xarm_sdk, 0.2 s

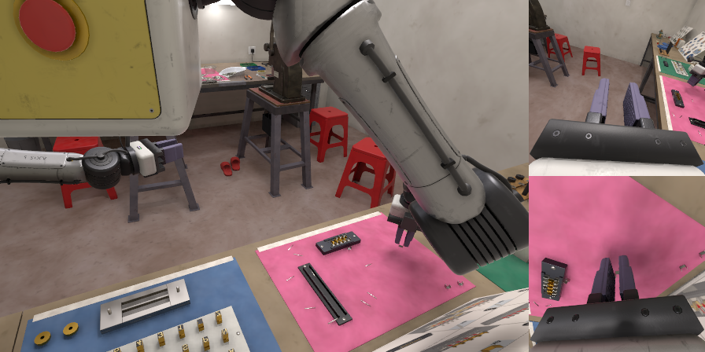R 184 -613 55, 0 0 -100, -57 -82 0, 10. L 371 -43 221, 56 -83 0, -83 -56 0, 24. Base. Camera -339 -189 554, 86 -11 -51, -10 -99 3
right.set_servo_cartesian([184.4, -612.7, 54.7, 179.8, -0.1, -34.9])
right.set_gripper_position(92)
left.set_servo_cartesian([371.4, -43.0, 221.0, -66.4, -89.9, -169.9])
left.set_gripper_position(213)
base.move(0.0, 0.0, 0.0)

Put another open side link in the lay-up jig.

right.set_servo_cartesian([196.8, -581.2, 54.7, 180.2, 0.1, -25.9])
right.set_gripper_position(80)
left.set_servo_cartesian([371.4, -43.0, 221.0, -69.4, -89.9, -166.9])
